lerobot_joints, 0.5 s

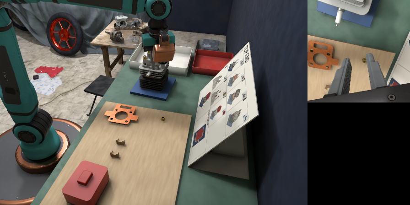R joints 7 -1 100 -1 81 77, 639 -76 976, 0 -1 -100, 99 11 0, 26. Camera 543 -861 1442, 8 77 -63, 100 -10 0
{"j1.pos": 7.3, "j2.pos": -1.5, "j3.pos": 99.7, "j4.pos": -0.5, "j5.pos": 81.3, "j6.pos": 76.7, "grip.pos": 24}

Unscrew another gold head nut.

{"j1.pos": -7.0, "j2.pos": -3.1, "j3.pos": 99.2, "j4.pos": -0.2, "j5.pos": 83.5, "j6.pos": 142.6, "grip.pos": 24}
